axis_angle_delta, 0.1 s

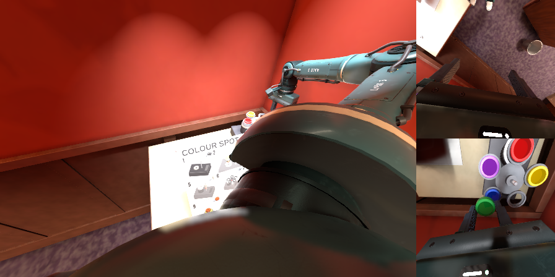R 190 -709 192, -3 0 -100, 95 -30 -3, 40. L 434 165 490, 0 0 -100, 0 100 0, 110. Base. Head -50 44. Camera 82 -63 583, 46 -55 -70, -77 -64 0

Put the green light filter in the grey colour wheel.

right position: 4.3 -2.9 0.0; rotation: -0.30 -0.11 -0.95 1.8; gripper: 3.1
left position: 0.0 0.0 0.0; rotation: 0.31 0.94 0.12 0.1
base: 0.0 0.0 0.0
